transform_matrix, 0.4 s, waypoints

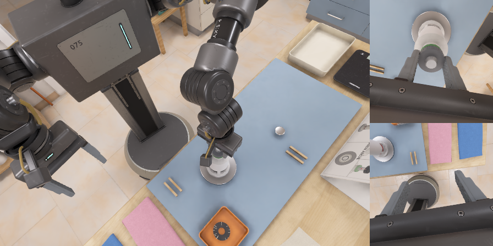R 486 -198 402, 25 7 -96, 26 -97 0, 80. L 562 108 211, 0 0 -100, -96 -28 0, 42. Base. Camera 736 -43 840, -44 17 -88, 57 81 -12
right matrix: 0.932 0.260 0.254 0.486 0.251 -0.966 0.069 -0.198 0.263 -0.001 -0.965 0.402; gripper: 0.080
left matrix: 0.282 -0.960 0.003 0.562 -0.960 -0.282 -0.005 0.108 0.005 -0.002 -1.000 0.211; gripper: 0.042
base: 0.000 0.000 0.000

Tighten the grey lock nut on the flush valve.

right matrix: 0.929 0.262 0.260 0.486 0.253 -0.965 0.070 -0.198 0.270 0.001 -0.963 0.402
left matrix: -0.390 -0.921 0.000 0.563 -0.921 0.390 -0.006 0.108 0.005 -0.002 -1.000 0.211; gripper: 0.037
